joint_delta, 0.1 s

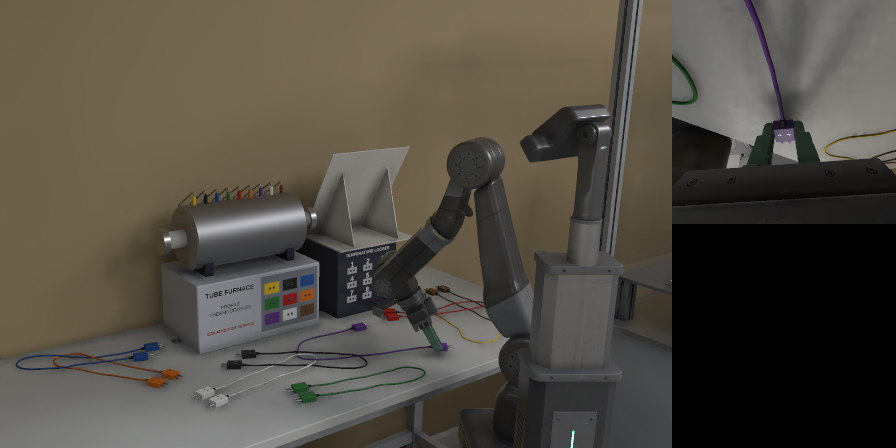R joints -58 27 111 -15 69 161, 300 167 30, -2 -50 -86, 100 -6 1, 24. Torso joints 330. Base. Camera -1393 466 781, 97 -3 -25, -2 -100 1

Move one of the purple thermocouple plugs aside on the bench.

R504513512498476508476 B500500500
